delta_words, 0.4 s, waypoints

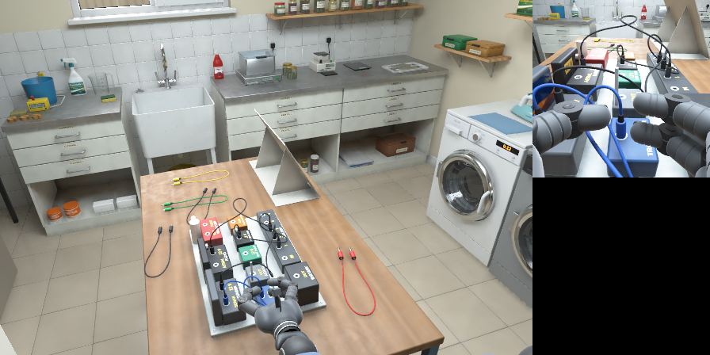R -34 761 748, -29 22 93, 96 4 28, 19, tips 0 -21 159, 15 20 160, -15 20 160. Base. Camera 871, -2 50 87, 100 3 0

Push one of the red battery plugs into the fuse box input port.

R left 3 up 56 away 10 tipaway 4 ccw 12 tipright 2t500500501i500499500m500500500 B500500500
